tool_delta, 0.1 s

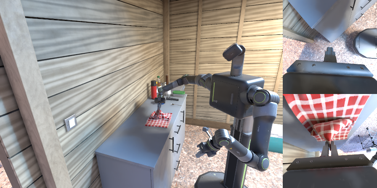R 140 721 1523, -21 73 -65, 94 -3 -33, 7. L 292 670 755, -41 83 37, 89 29 34, 0. Camera 830, -2 34 94, 100 6 0

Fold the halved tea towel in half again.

R533501499501499499501 L500500500500500500500
